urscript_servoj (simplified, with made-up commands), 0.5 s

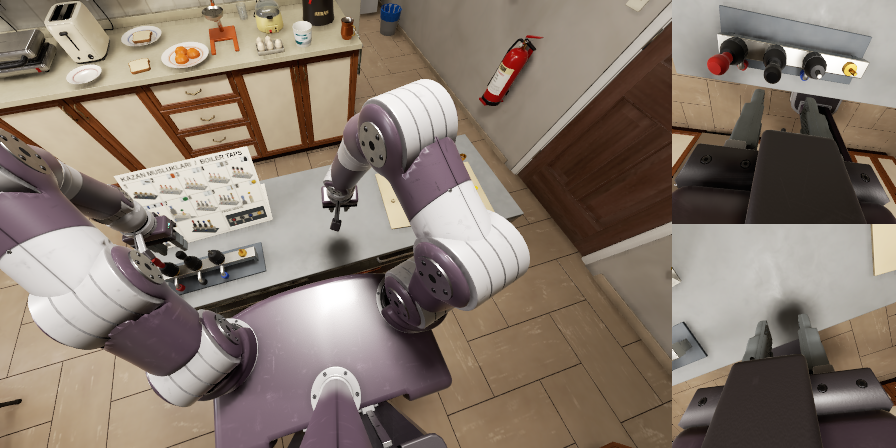R joints -14 -1 53 106 -37 11 62, 389 -133 1058, 26 -6 -96, -21 -98 0, 33. L joints 26 32 4 118 0 26 -26, 380 348 1069, 0 0 -100, 0 -100 0, 44. Torso joints 858. Base. Camera 3 -15 1714, 45 -13 -89, -27 -96 0
right: servoj([-0.2432, -0.0194, 0.9235, 1.8427, -0.6517, 0.1941, 1.0812])
right: rq_move(166)
left: servoj([0.4591, 0.5651, 0.0679, 2.0604, 0.0013, 0.4476, -0.4597])
left: rq_move(136)
set_torso([0.858])
set_base([0.000, 0.000, 0.0000])

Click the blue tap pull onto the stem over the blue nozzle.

right: servoj([-0.2452, -0.0212, 0.9248, 1.8427, -0.6522, 0.1950, 1.0833])
left: servoj([0.4608, 0.5648, 0.0680, 2.0609, 0.0020, 0.4469, -0.4620])
set_base([0.001, -0.159, 0.0001])
